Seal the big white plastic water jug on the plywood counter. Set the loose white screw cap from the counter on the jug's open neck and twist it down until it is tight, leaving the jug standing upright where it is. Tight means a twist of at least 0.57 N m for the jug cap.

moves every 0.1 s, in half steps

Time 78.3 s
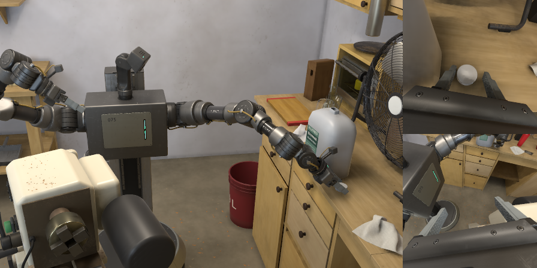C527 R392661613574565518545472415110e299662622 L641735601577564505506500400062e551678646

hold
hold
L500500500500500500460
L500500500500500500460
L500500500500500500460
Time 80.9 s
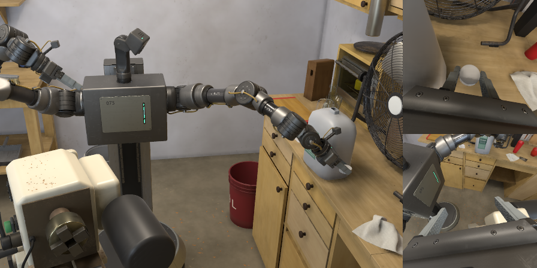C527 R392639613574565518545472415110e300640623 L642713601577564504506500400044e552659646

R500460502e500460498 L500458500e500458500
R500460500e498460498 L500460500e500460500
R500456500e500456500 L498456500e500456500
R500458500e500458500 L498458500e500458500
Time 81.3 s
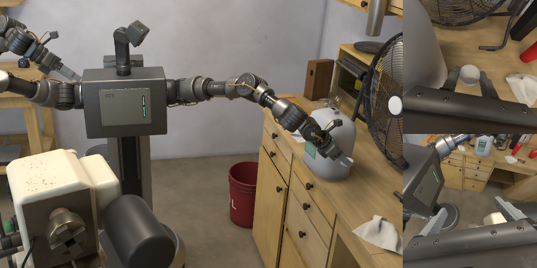C527 R392631613574565518545472415110e300632623 L641705601577564504506500400044e552650646

R500458502e500458500 L500458500e500458500
R498460500e498460498 L500460500e500460498
R498454500e500456500 L500454500e500456500
R500456500e500456500 L500454500e500456500
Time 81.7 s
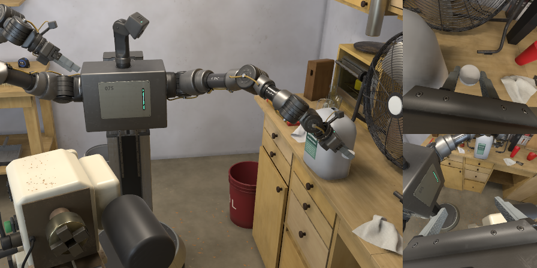C527 R392622613574565518545472415110e300624623 L642696601577564504506500400044e552642646

R500456500e500456500 L500456500e500456500
R500456500e500456500 L500456502e500458500
R500458500e500458500 L500458500e500458500
R500458500e500458500 L500456500e500458500
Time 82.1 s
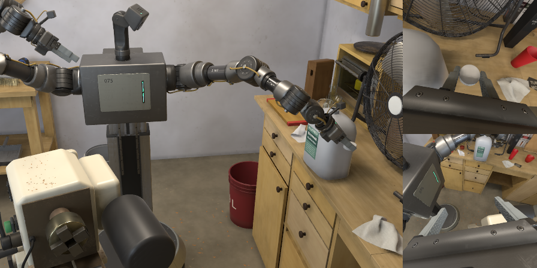C527 R392614613574565518545472415110e300616623 L642688601577564504506500400044e552634646

R500458500e500458500 L500458500e500458500
R500458500e500458500 L498458500e500458500
R500458502e500458500 L498458500e500458500
R500460502e500460498 L500458500e500458500
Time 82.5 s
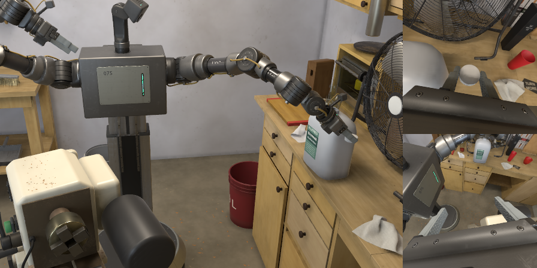C527 R392606613574565518545472415110e300607623 L641680601577564504506500400044e552625646

R498458500e500458498 L500458500e500458498
R498458500e498458500 L500458500e500458500
R500460500e498460500 L500462500e502460500
R500470500e495466497 L500470502e502464500
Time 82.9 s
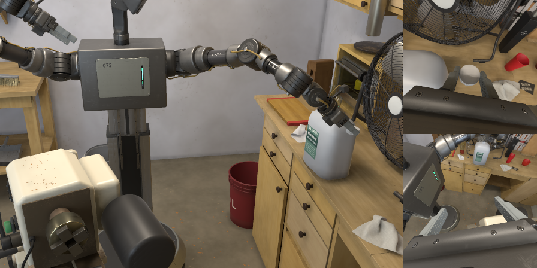C527 R392598613574565518545472415110e300599623 L642672601577564504506500400044e552617646

R500480500e495478497 L500480502e502474500
hold
hold
hold
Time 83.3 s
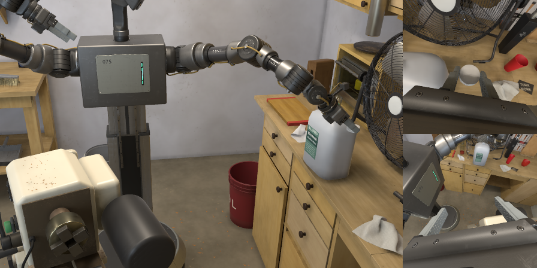C527 R392597613574565518545472415110e299597622 L642671601577564504506500400044e552614646

hold
hold
L490482512500504500500
L477470527500508500500
L458464554500510500500
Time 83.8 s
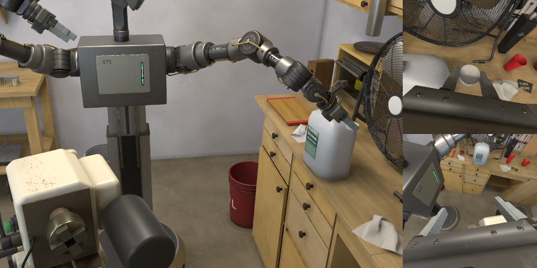C527 R392597612574565518545472415110e299597622 L640668603577564503503500400044e554609651

L445472575500510502500
L439480587500512502500
L442488590500512502500
L447494595500510500500
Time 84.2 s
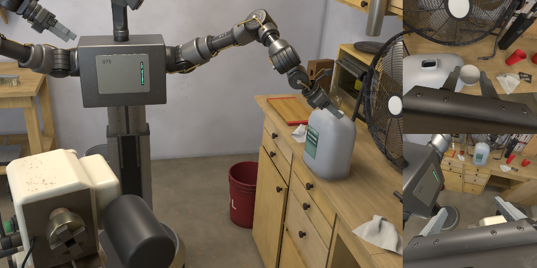C527 R392597613574565518545472415110e299597622 L629663619577564496495500400044e560595675

L453498594500510500500e525480615
L460500590500508502500e514480605
L470500582500508502500e507486592
L482500569502506502500e501488571
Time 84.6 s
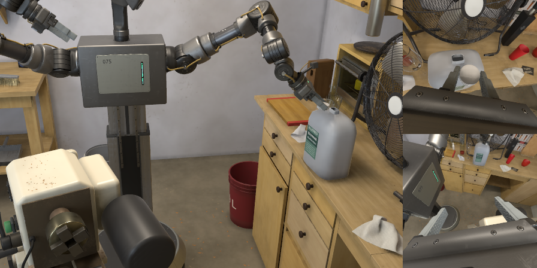C527 R392597613574565518545472415110e299597622 L621663636576564491489499401044e564592696

L491502553502504500500e495484552
L497500535502502500500e493486532
L498500519e496492521
L500500508
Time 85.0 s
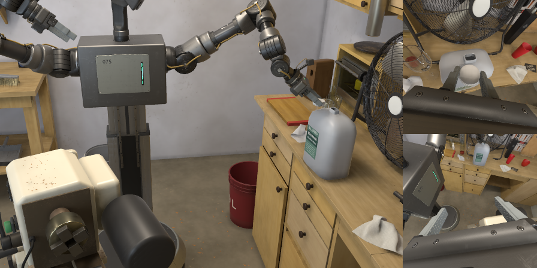C527 R392597613574565518545472415110e299597622 L619663643576564489486500401044e563590704

L501500504500500500500
hold
hold
L532502495
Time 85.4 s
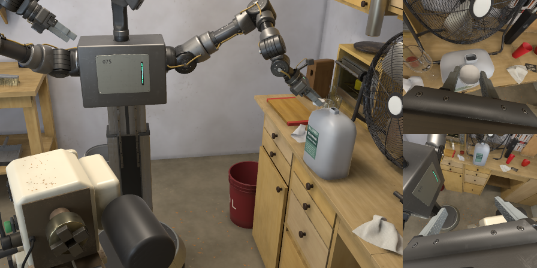C527 R392597613574565518545472415110e299597622 L620663644576564489486500401044e563590705

L561506491
L578512490
L570514491
L550514493
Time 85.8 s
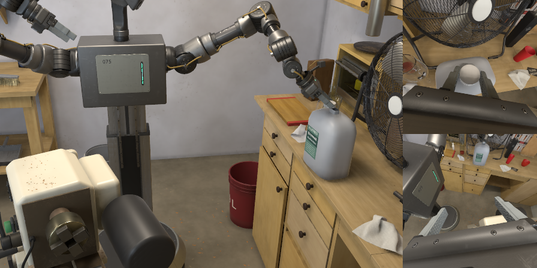C527 R392597613574565518545472415110e299597622 L632665642576564490486500401044e566595703

L528508496
hold
hold
hold
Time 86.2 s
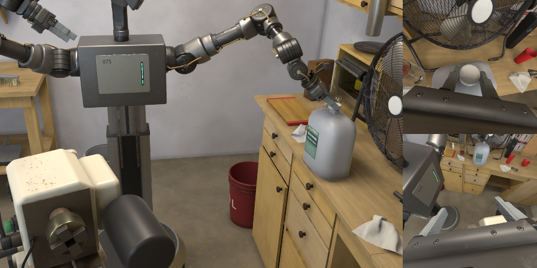C527 R392597613574565518545472415110e299597622 L635666642576564489486500401044e567597703

hold
hold
L502506500
L500508500
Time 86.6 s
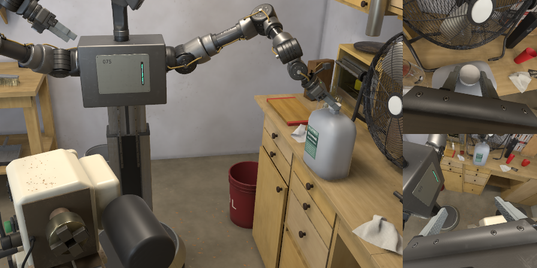C527 R392597613574565518545472415110e299597622 L636667642576564489486500401044e567597703

L500512500
L500514500
L500516500
L500514500
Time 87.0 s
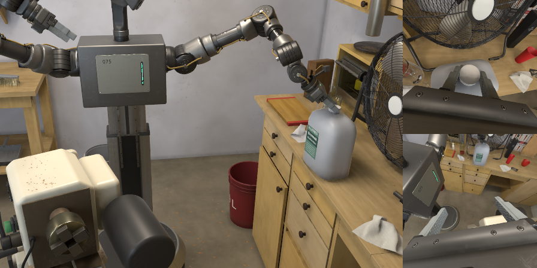C527 R392597613574565518545472415110e299597622 L636669642576564489486500401044e568598702

L500510500
hold
hold
hold
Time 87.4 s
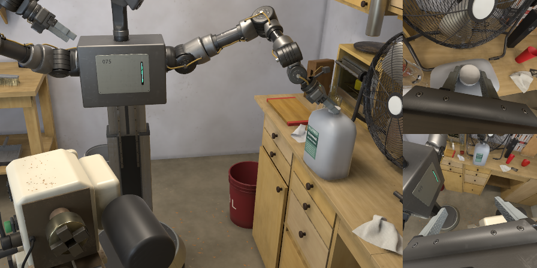C527 R392597613574565518545472415110e299597622 L636670642576564489486500401044e568599702

L500504500500500500516
hold
hold
hold
hold
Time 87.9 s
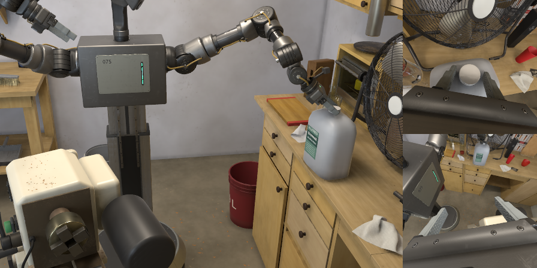C527 R392597613574565518545472415110e299597622 L636671641576564489486500401060e568599702

hold
L498498502501500504500
L498500502501498516500
L498502500505496532500
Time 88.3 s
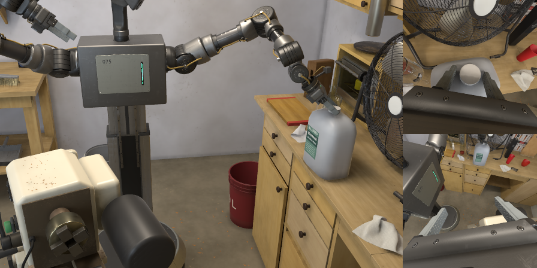C527 R392596613574565518545472415110e299597622 L636671642572569490487500401060e568599702

L500502500505494542500
L498502500505494544500
L498500500505492542500
L496500501505490542500
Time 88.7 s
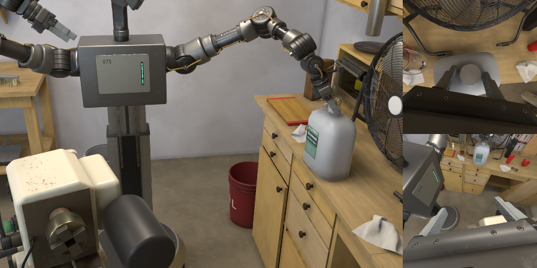C527 R392597613574565518545472415110e299597622 L635671642550587496492500400060e567598696

L496500501503488542500
L496502499501488543500
L498502500501484541500
L498502500500482537500
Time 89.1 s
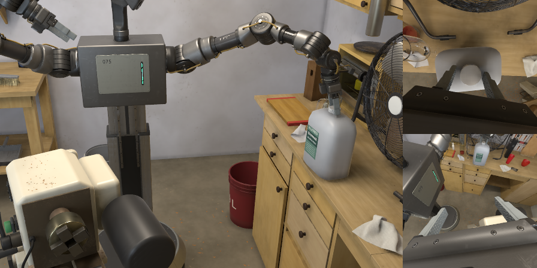C527 R392596613574565518545472415110e299597622 L635672642524597501501500400060e565601680

L498500498499478533500
L497498497496476529500e493572418
L497496497496474528500e500564451
L496496499495468524500e509546486
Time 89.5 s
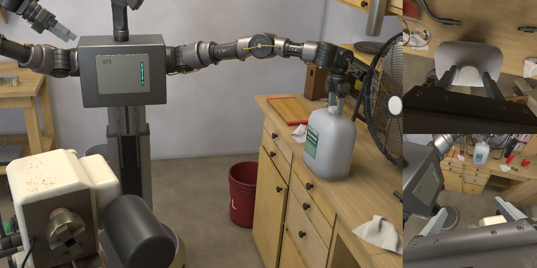C527 R392597613574565518545472415110e299597622 L635671641505600501518500402060e564613664

L497498503495438515500e507518503
L499500504497404507500e504494511
L498500502498384502500e501482512
L498498498500378500500e500482510
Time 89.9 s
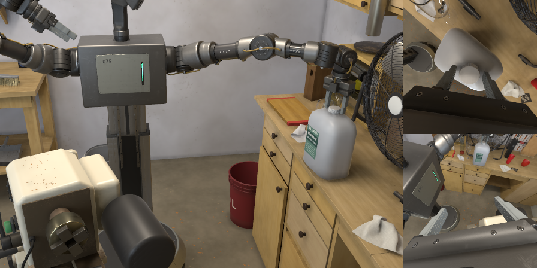C527 R392596613574565518545472415110e299597622 L634671642500600500572500430060e565614665

L500500498500378500500e498484509
L500498500500384498500e499490504
L500500502500422500500
L500500500500464500500e500500500
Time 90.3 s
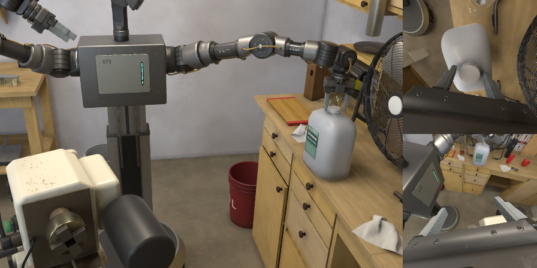C527 R392597613574565518545472415110e299597622 L634671642500600500599500488060e564613665

hold
L500500500500500500460
L500498500500502500460
L500498500500502500460
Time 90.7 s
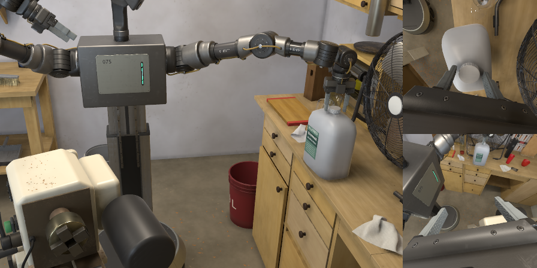C527 R392597613574565518545472415110e299597622 L634671642500600500599500488052e564613666

hold
L500500500500500498460
L500500500500500498490
L500500500500502500490
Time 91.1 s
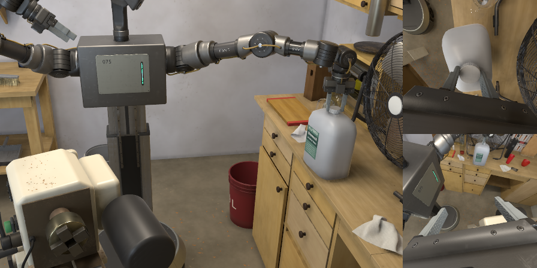C527 R392597613574565518545472415110e299597622 L634671642500600500599500488045e564612666

L502504502500516500490
L504506501500536500500
L504508501500568500500
L504508501500594500500
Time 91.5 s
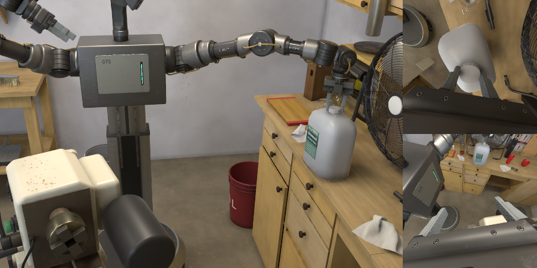C527 R392597613574565518545472415110e299597622 L634671642500600500591500459045e564611667

L504508501500608500500
L504508501500612500500
L504510501500614500500
L504512501500614500500
